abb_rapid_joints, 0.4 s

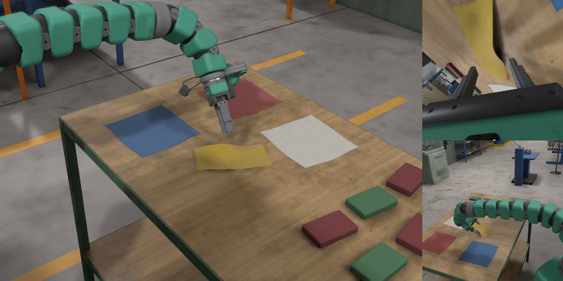R joints -8 29 -20 3 -36 30 34, 719 283 906, 36 -51 -78, -18 79 -59, 61. Torso joints 400. Camera 781 -841 1627, -8 83 -56, 99 12 4
MoveAbsJ [-7.7,29.3,-20.3,2.9,-36.0,29.9,34.3], vmax, fine, tool0;
g_MoveTo 60.9;
Set_torso [400.2];

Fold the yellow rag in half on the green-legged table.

MoveAbsJ [2.9,24.9,-23.9,3.5,-13.1,28.1,30.5], vmax, fine, tool0;
g_MoveTo 110.0;
